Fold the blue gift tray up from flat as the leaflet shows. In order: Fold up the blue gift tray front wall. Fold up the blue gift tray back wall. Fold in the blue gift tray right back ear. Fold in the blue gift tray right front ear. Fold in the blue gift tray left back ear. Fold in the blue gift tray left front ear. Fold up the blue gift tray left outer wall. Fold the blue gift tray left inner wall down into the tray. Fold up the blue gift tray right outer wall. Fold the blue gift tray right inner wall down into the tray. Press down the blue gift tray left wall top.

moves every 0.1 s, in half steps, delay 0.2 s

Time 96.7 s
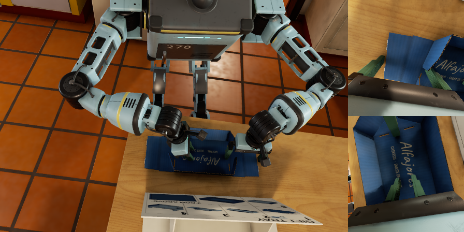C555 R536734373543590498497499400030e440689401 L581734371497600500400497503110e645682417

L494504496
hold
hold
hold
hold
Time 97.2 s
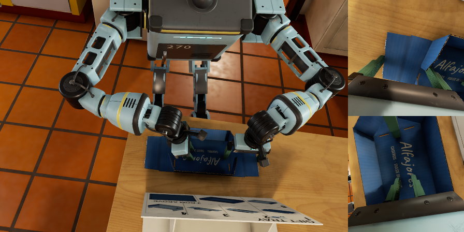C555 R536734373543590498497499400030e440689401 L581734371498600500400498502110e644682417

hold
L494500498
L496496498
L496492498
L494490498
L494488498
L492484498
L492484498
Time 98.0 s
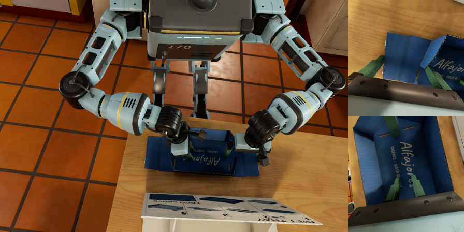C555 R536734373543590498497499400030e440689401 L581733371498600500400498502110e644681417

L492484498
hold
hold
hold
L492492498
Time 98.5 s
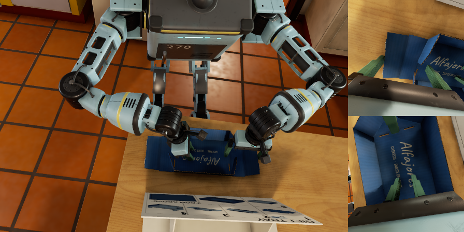C555 R536734373543590498497499400030e440689401 L580729371498600500400498502110e644680416

L490486500
L488482499500502504500
L488482499502502506500
L486478499502500510500
L486478499501500514500
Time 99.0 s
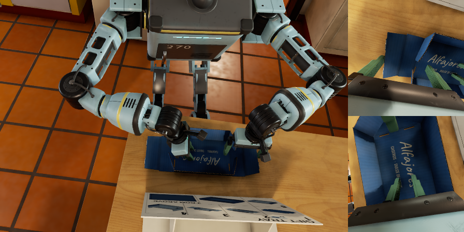C555 R536734373543590498497499400030e440689401 L579726371497600500400497503110e643679416

L488478499501500520500
L490478500501500528500
L492476500503500532500
L492476498503500532500e529506523
L492476498503500532500
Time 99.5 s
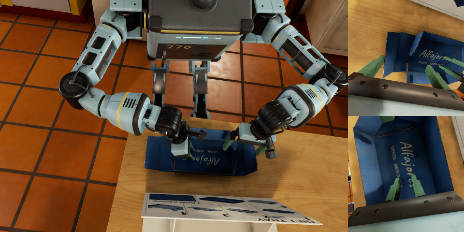C555 R536734373543590498497499400030e440689401 L576720372479598500402479503110e646679418

L492474498500500534500
L496478498503500532500
L496482498503500528500
L494482498501500524500
L494482498501500520500
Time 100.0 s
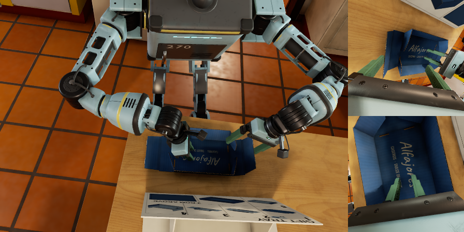C555 R536734373543590498497499400030e440689401 L574713372452588502412452503110e653682424

L494490498501500512500
hold
L498500498
hold
hold
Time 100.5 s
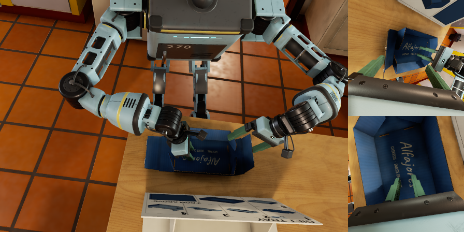C555 R536734373543590498497499400030e440689401 L573710372442581502419442502110e655684427

L500502498
L498500496
L496498496
L490494496
L484492497
L476492499
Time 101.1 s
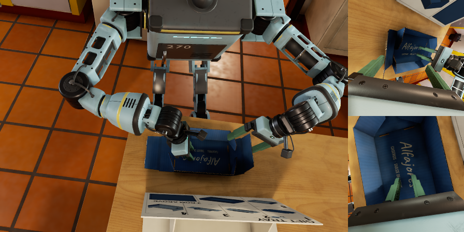C555 R536734373543590498497499400030e440689401 L573709372442581502419442502110e655684426

L472492499
L470492499
L470492499
L468494499
L466496498e485492485
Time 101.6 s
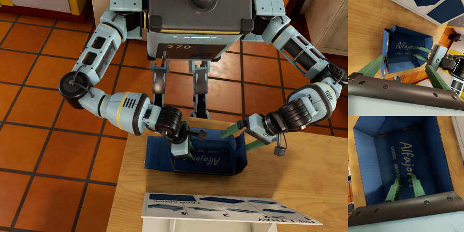C555 R536734373543590498497499400030e440689401 L566706372442582502418442502110e651683423

L468498499
L470500499
L472502499
L472506499
L474508499
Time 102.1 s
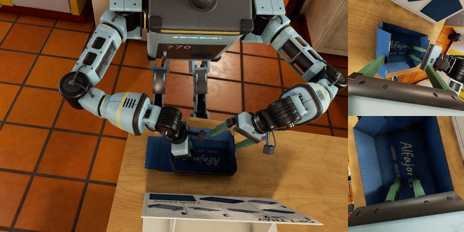C555 R536734373543590498497499400030e440689401 L558705372442582502418442502110e647682419

L476508499
L478508499
L480508499
L486506497
hold
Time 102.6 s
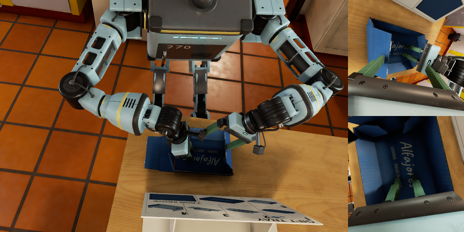C555 R536734373543590498497499400030e440689401 L551707372442582502418442502110e643683416

hold
hold
L500504498
L500506498
L502510498
L502512498
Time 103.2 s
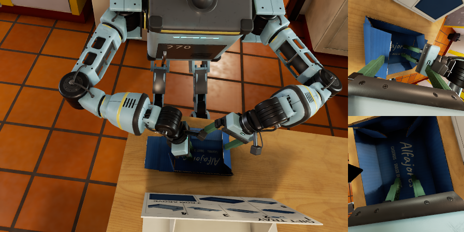C555 R536734373543590498497499400030e440689401 L550707372442581502419442502110e642683415

L502514496
L502514496
L502514496
L502512498
L502512498
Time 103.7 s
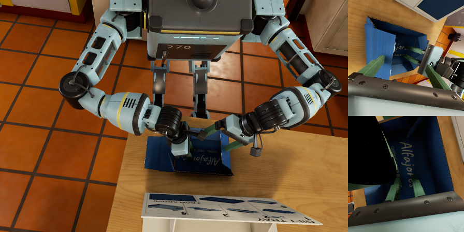C555 R536734373543590498497499400030e440689401 L551710372442581502419442502110e642684416

L502510498
L500508498
L500506498
hold
hold
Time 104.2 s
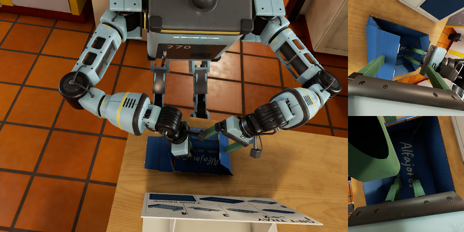C555 R536734373543590498497499400030e440689401 L551711372442582502419442502110e643685416

hold
hold
L506500498
L512498499
L518494497
L524492495
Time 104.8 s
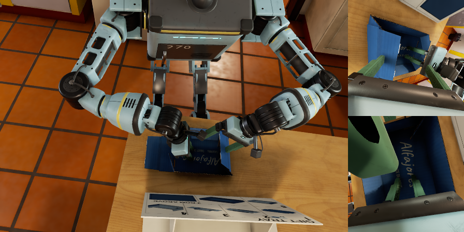C555 R536734372543590498497499400030e440689401 L552711372442582502418442503110e643685417

L530492493
L530494493
L534498494
L538498494500500502495e525492519
L546498494
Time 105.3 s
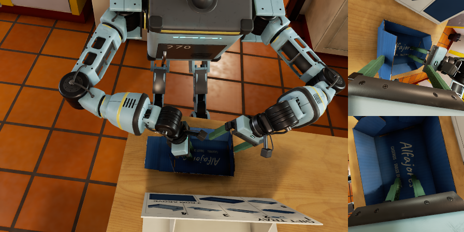C555 R536734372543590498497499400030e440689401 L559709371442581502419442502110e647685419

L550500496500500502495
L550504496
L550504496500500502489
L550506496
L550510494502500502483
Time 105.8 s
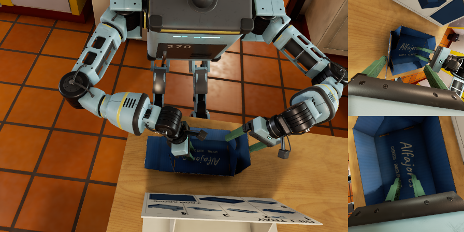C555 R536734372543590498497499400030e440688401 L572709371441580501420441503093e654684425

L554512495
L556514497500500502482
L552514496500500502500
L546516496502500502492
L534514496502500502500
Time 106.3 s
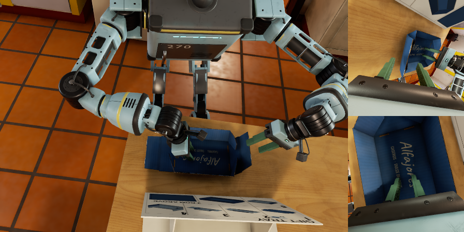C555 R536734372543590498497499400030e440688401 L586712371439579501421439503057e660685432

L522510497500500502500
L510506498
hold
hold
hold
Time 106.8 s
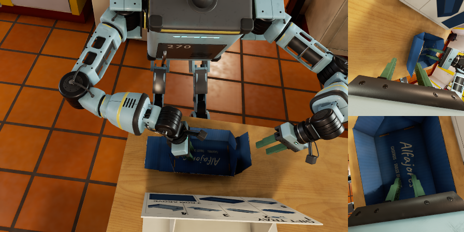C555 R536734372543590498497499400030e440688401 L593714371438578502422438503050e663686436

L498502496502500498500
L498504494502500496505
L496508494500500496500
L494510496498500494500
L492510498500500492500
L490510498500500492500e494490490
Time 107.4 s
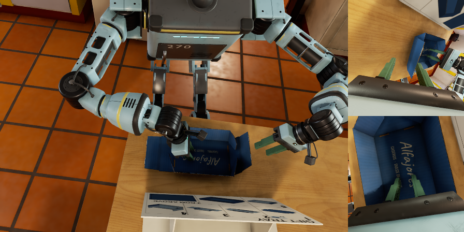C555 R536734372543590498497499400030e440688401 L592715370440580502420440502055e662686435

L490510498500500492500
L494508498500500492503
L494506498500500494500
L496506498500500496496
hold
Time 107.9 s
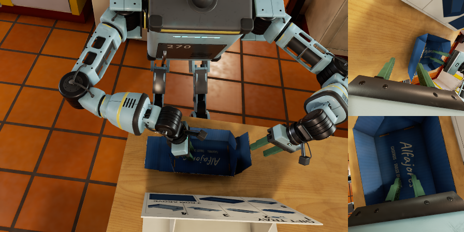C555 R536734372543590498497499400030e440688401 L590717370446584502416446502058e661684433

hold
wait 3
L500502502498500500500
L498502504498500498500
L496502504
L494502500500500496500
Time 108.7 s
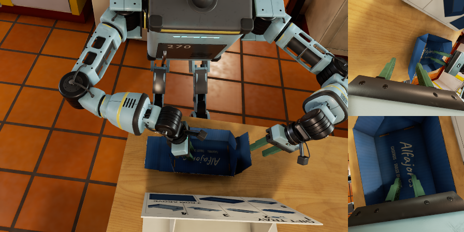C555 R536734372543590498497499400030e440688401 L589717370447585502415447503054e661684433

L492500498500500492500
L488498499499500488500
L486496499499500484500
L484498501501500482500
L484498501501502482500
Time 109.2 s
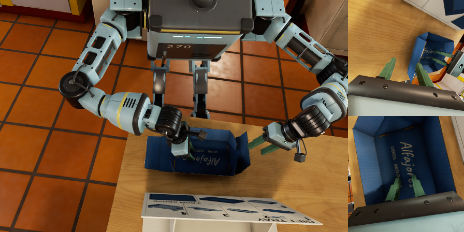C555 R536734372543590498497499400030e440688401 L587716371452588500412452503054e660683431

L484500501501502482500
L486502501499500482500
L486502501499500482500
L484502501501502484500
L482504501501502484500
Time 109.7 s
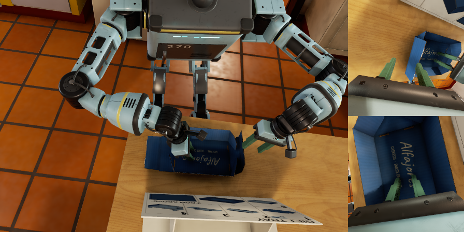C555 R536734372543590498497499400030e440688401 L583715371466594500406466503054e655680425

L484504499501500486500
L488502499500500490500
L494502500
hold
hold
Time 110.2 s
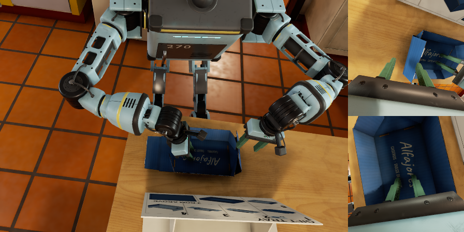C555 R536734372543590498497499400030e440688401 L579714372478598500403478503054e649678420

L492504496502502494500
L486504493502502492500
L480504495500502490500
L480506497499500488500
L478508499501500488500
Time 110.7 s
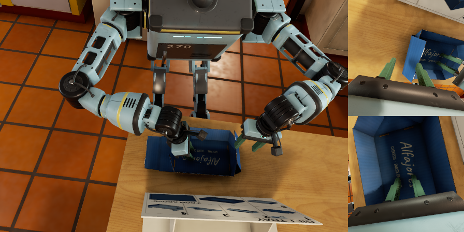C555 R536734372543590498497499400030e440688401 L577714371481598501402481504054e647677418

R500524502 L478506497501500488500
L480506497500500490500
L480506497498500490500
L482508497498500492500
L484510497500500492500e479490487
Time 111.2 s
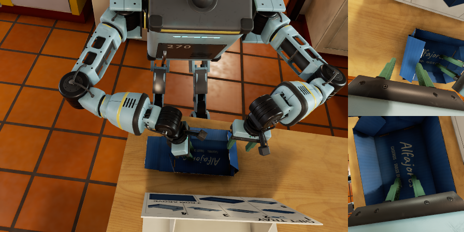C555 R536734372543590498497499400030e440688401 L572715371491600501400491504054e640675413

L486510497500500492500
L486510497500500494500
L488510499500500496500
L490512500500500496500
L492512500500500496500
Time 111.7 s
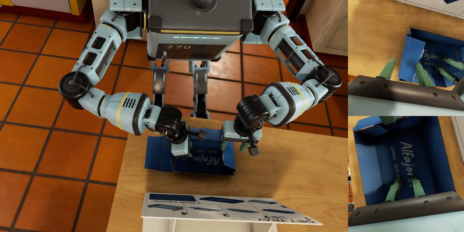C555 R536734372543590498497499400030e440689401 L567717371498600500400498504054e634674410

L496512502
hold
L502506500
hold
hold
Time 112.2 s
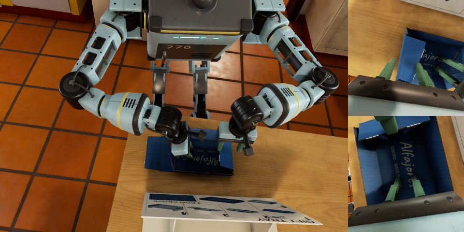C555 R536734372543590498497499400030e440689401 L565719371500600500400500504054e632674409

L502510500502500504500
L504514500503498512500
L506518500503498518500
L508520498501500520500
L506522500501500520500
L504522500501500518500
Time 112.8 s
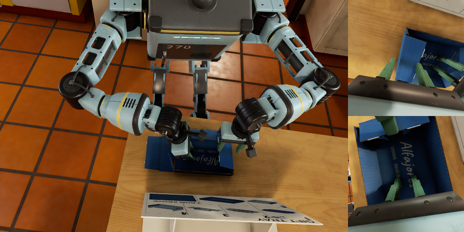C555 R536734372543590498497499400030e440689401 L565720372492600501400492503054e636677411

L502522498501500514500
L500522496502500508496
L502526496502500504500
L504530496502500500496
L506532496
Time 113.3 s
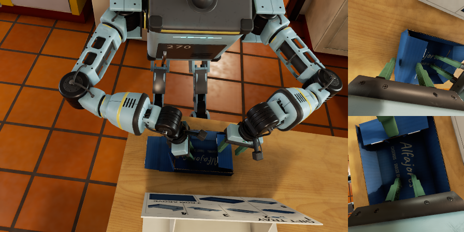C555 R536734372543590498497499400030e440689401 L565723372476597501403476503051e641682415

L508534496502500494495
R500526502 L510538496502500490500
L514542497503498488494
L516544497501498486500
L518548495501498484494
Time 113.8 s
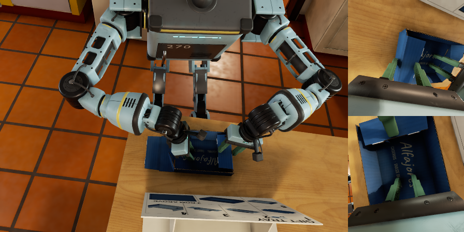C555 R536734372543590497497499400030e440689401 L565724372473596501404473504045e642684416

hold
hold
L518548495503498486505
hold
hold
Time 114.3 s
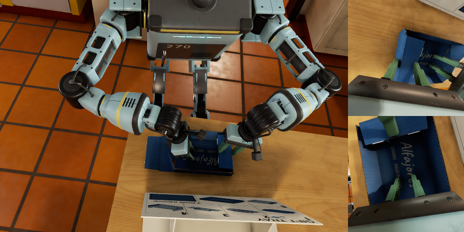C555 R536734372544590497497499400030e440689401 L564724372474597500404474504041e642683415

hold
hold
hold
hold
hold
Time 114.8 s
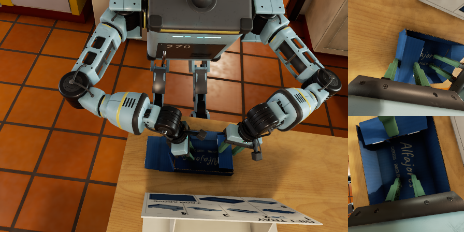C555 R536734372544590497497499400030e440689401 L565724372474597500403474504040e641683415

hold
hold
hold
hold
hold
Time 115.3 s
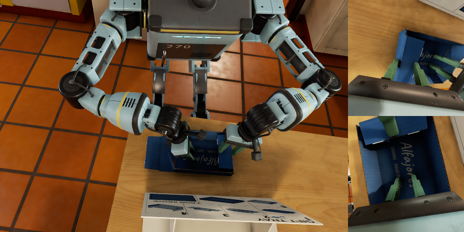C555 R536734372544590497497499400030e440689401 L565724372475597500403475504040e641683415

hold
hold
hold
hold
hold
R500528502
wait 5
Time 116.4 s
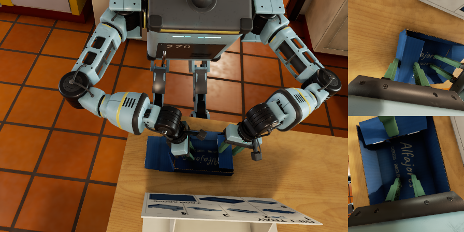C555 R536734372544590497497499400030e440689401 L565724372475597500403475504040e641683415

hold
hold
hold
hold
hold
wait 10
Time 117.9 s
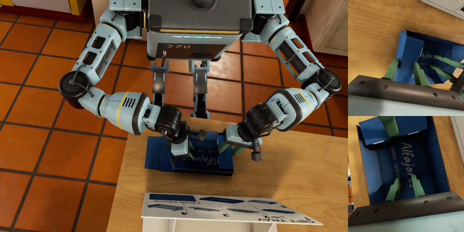C555 R536734372544590497496499400030e440689401 L565724372475597500403475504040e641683415

hold
hold
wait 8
L514536497
L512526497
R500528502502500504500 L508518496
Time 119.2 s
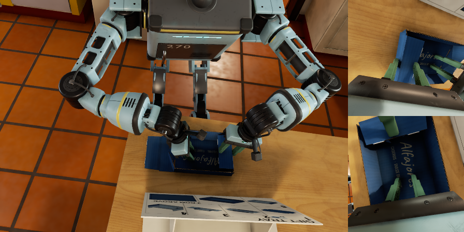C555 R536734372544590497496499400030e440689401 L565724372476597500403476504040e641683415

L506512496502498492514
R500526502 L506506496
L506502496500500494505
L502496496500500494500
L508494498500500494500
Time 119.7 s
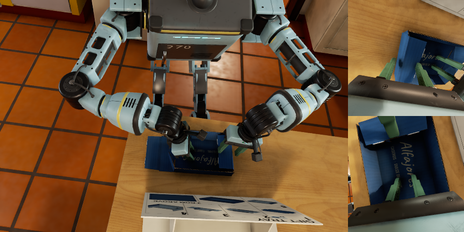C555 R536734372543590498496499400030e440689401 L566724372478598501402478503053e641683415

L512494499500500494504
L514492497500500492507
L514494497500500492500
L512496497500500494503e502484498
L510500496500500496500
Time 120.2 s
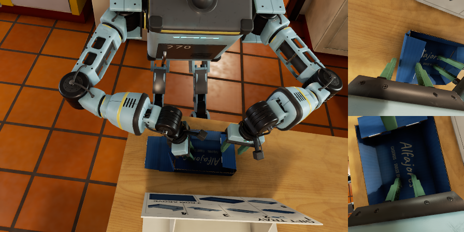C555 R536734372543590498496499400030e440689401 L568722371484599501401484503051e640680414

hold
L502504498
L502504498
hold
hold
hold
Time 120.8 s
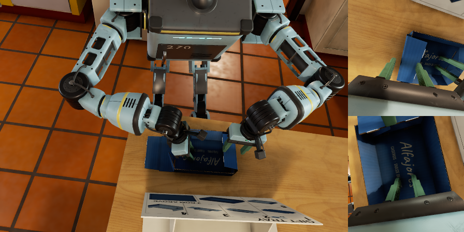C555 R536734372543590498496499400030e440689401 L570721371486599501401486503054e641678414

L500508498500500500500
L500512498
L500516500500500502500
L498518500
L500520500
L500522500
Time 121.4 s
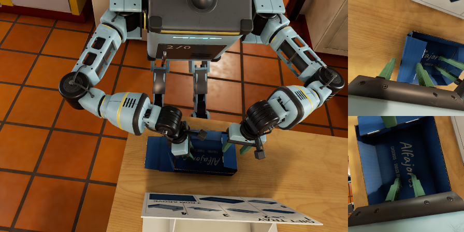C555 R536734372543590497496499400030e440689401 L569722371484599500401484503054e641679414

L502522500502500500496
L502520500
L504524500500500500496
L506526498
L504520498502500498497
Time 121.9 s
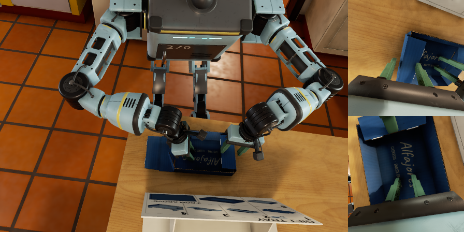C555 R536734372543590497496499400030e440689401 L568724372482598500402482503051e641681415

L504514496
L504510496500500498500
L502506496
R500524502
L500502498500500500497
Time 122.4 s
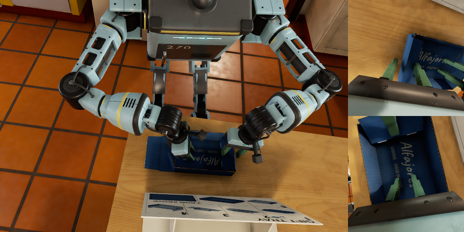C555 R536734372543590498496499400030e440689401 L569728372483598501402483503044e642683415

hold
hold
hold
L500504498
L500508498500500496500
L500510498500500494497
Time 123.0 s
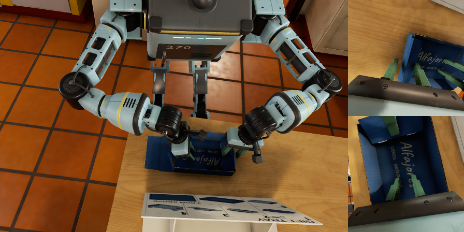C555 R536734372543590498496499400030e440689401 L569728371483598500402483503042e642683415

L500510498500500492500
L500508498500500492497
L500508498500500490500
L502508498500500490497
L502508498500500490500
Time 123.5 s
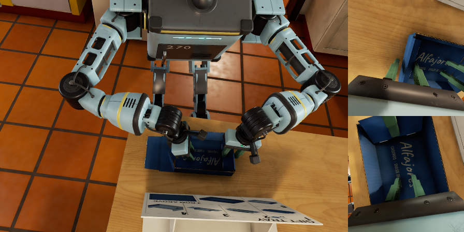C555 R536734372543590498496499400030e440689401 L569730371488599500401488503036e640683414

L504506496498500490497
L504504496498500490500
L504504496500500492497
L504504496500500492500
L504504498500500494497
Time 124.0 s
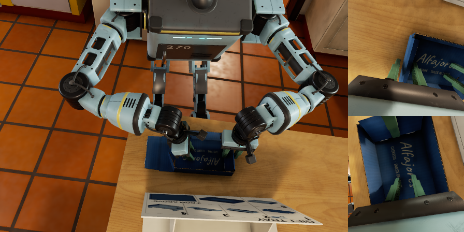C555 R536734372543590498496499400030e440689401 L569731371496600500400496503030e637682412

L504504498
L504504498500500500497
hold
L504502498500500498497
hold
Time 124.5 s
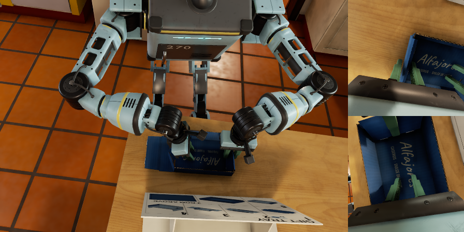C555 R536734372543590498496499400030e440689401 L569731371500600500400500503022e636681411

L502502498500500500497
hold
L504502498500500500497
hold
L502502498502500498497
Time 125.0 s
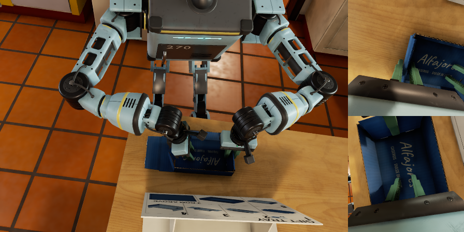C555 R536734372543590498496499400030e440689401 L569731371500600500400500503017e636681411

hold
L502500498500500500497
hold
L502500498500500500497
hold
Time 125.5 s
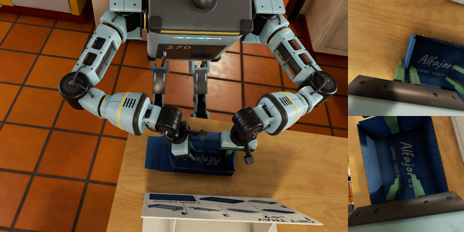C555 R536734372543590498496499400030e440689401 L569731371500600500400500503009e636681411

hold
hold
hold
L498500498500500500508
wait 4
L498500498500500500506
hold
hold
hold
L498502498
L498504498
L500506498
L500508498
L500510498
L498512498
L498514498
L498516498
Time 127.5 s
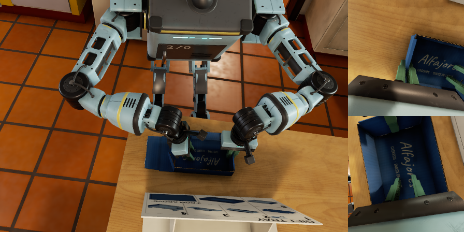C555 R536734372543590497496499400030e440689401 L570731371500600500400500503006e636681411

hold
L498518498
L498520498
L498522498
L498524498
L498526498
R500526502 L498528498
L498530500
L498530500
L498530500
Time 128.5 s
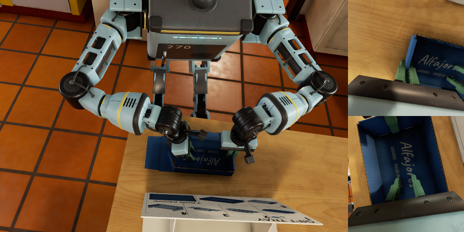C555 R536734372543590497496499400030e440689401 L570732371500600499400500503006e636682411

L498530502
hold
hold
hold
L498520502
L498514502
